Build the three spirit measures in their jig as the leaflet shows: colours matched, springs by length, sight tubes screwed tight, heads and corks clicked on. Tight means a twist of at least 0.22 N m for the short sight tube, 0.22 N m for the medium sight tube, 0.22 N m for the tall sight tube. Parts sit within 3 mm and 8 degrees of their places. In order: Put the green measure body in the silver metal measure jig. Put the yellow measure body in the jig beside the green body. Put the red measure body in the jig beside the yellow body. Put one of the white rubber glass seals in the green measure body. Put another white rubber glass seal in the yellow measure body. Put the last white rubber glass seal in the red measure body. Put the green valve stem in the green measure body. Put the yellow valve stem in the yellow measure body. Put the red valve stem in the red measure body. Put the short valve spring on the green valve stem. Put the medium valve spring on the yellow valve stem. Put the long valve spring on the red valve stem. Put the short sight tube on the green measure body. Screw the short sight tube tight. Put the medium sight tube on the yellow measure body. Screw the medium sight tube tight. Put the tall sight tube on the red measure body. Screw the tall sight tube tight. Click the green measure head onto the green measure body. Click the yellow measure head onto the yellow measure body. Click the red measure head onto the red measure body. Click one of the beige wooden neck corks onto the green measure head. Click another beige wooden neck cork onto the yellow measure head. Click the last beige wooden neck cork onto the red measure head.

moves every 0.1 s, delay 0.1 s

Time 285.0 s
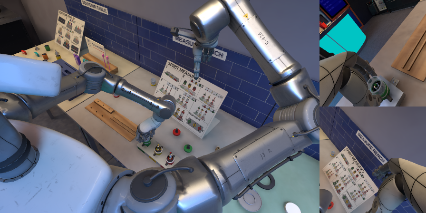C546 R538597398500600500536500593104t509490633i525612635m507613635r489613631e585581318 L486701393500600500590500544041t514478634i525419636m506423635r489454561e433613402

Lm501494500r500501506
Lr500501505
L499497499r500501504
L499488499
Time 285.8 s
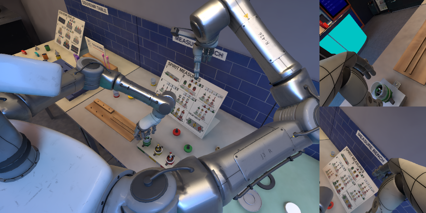C546 R538597398500600500536500593104t509490633i525612635m507613635r489613631e585581318 L485694394500600500589500546058t513486634i525412635m507412635r489456571e431609404

L478492519499482500500
L477497520499481500500
L477499520500480500500
L477499521500480501500
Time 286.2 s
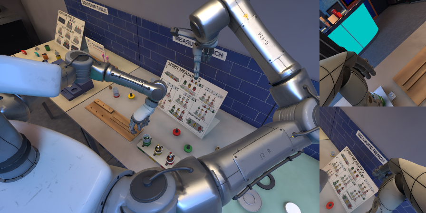C546 R538597399500600500536500593104t509490633i525612635m507613635r489613631e585581318 L478690402500600500575500566058t513486634i525412635m507412635r489456571e420605409

L478499520500480500500
L478499520500481500500
L477499520500481500500e475499504
L477499520500481500500e478498504
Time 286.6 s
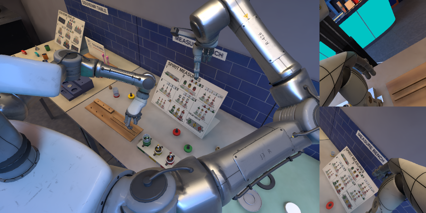C546 R538597398500600500536500593104t509490633i525612635m507613635r489613631e585581318 L469690410500600500553500585058t513486634i525412635m507412635r489456571e408606412

L478499521500480500500e477499503
L478499520500480500500e475501502
L478498520500481500500e476500501
L477499520500481500500e478500501
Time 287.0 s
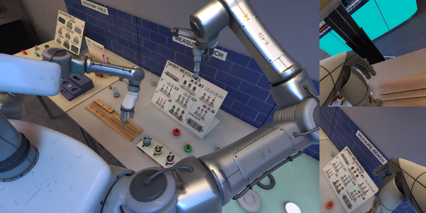C546 R538597398500600500536500593104t509490633i525612635m507613635r489613631e585581318 L460689419500600500527500596058t513486634i525412635m507412635r489456571e397605414

L477499520500481499500e479500501
L478499520500481499500
L478498520500481500500
L478499520500480500500
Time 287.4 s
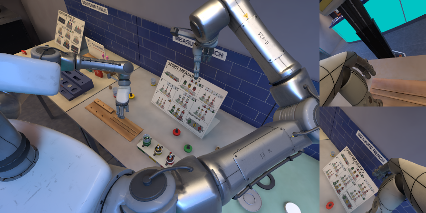C546 R538597398500600500536500593104t509490633i525612635m507613635r489613631e585581318 L452689428500600500500500600058t513486634i525412635m507412635r489456571e387604415

L478499519500480500500
L478499520500481500500
L478499520500481500500
L478499520501480500500e484498498
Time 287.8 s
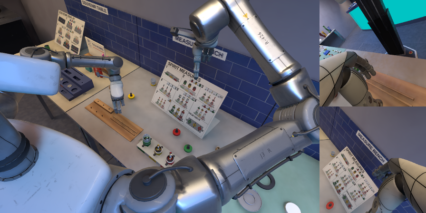C546 R538597399500600500536500593104t509490633i525612635m507613635r489613631e585581318 L443689437500600499472501596058t513486634i525412635m507412635r489456571e377604414

L478499519501480500500e483497497
L479498520501481499500e485499497
L478498520500481499500e485501496
L478498520500481500500e488501497
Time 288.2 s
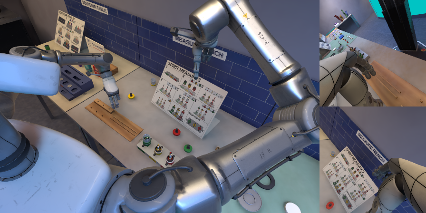C546 R538597399500600500536500593104t509490633i525612635m507613635r489613631e585581318 L434689446500600500446500584058t513486634i525412635m507412635r489456571e369603413

L478499519500481500500e489500497
L479499519500481500500e490501497
L479499519501480500500
L479499519501480500500
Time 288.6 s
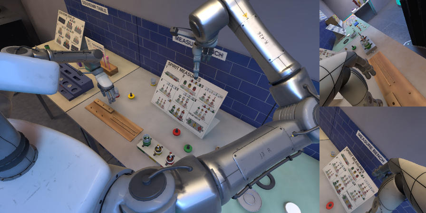C546 R538597399500600500536500593104t509490633i525612635m507613635r489613631e585581318 L426689455500600499425501567058t513486634i525412635m507412635r489456571e363602411

L478498520501481500500
L478499519500481500500
L479498519500481500500
L480498519501480500500
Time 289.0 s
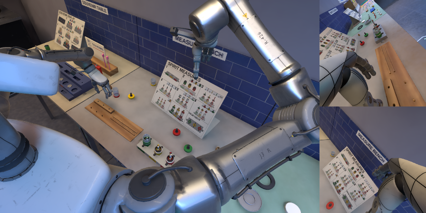C546 R538597399500600500536500593104t509490633i525612635m507613635r489613631e585581318 L417689463500600499410500543058t513486634i525412635m507412635r489456571e357602409

L479498519501480500500e494497498
L479499519501481500500
L479498520501481500500
L479499519500481500500
